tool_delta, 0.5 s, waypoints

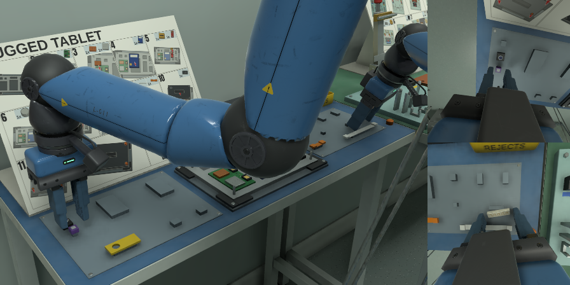R 356 465 1044, -30 92 26, 66 0 75, 63. L -225 445 623, 0 100 0, 78 0 63, 25. Base. Camera 487, 0 45 89, 100 0 0

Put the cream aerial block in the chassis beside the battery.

R500500503500500500460 B500500500
